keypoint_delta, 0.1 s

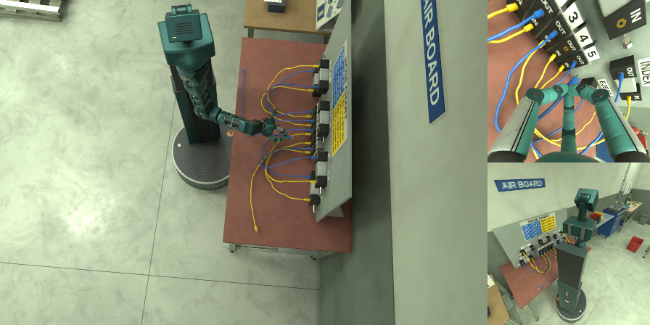R 270 1935 768, 83 53 -19, 7 -43 -90, 1, tips 0 -10 153, 5 3 151, -9 5 153. Base. Camera 2122, 3 95 30, 100 -3 0

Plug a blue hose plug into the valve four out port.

R503502499501498499500502507t500508496i495497497m510494495 B500500500
